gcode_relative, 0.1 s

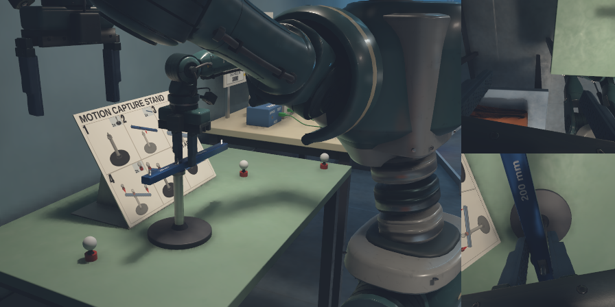R 454 40 175, 0 0 -100, -99 -17 0, 25. L 296 414 388, 0 0 -100, 0 -100 0, 110. Base. Camera -262 786 507, 59 -75 -29, -79 -62 0

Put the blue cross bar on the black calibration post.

T1 G91 G1 X0.4 Y0.0 Z0.8 A0.0 B0.0 C0.0 S36.4
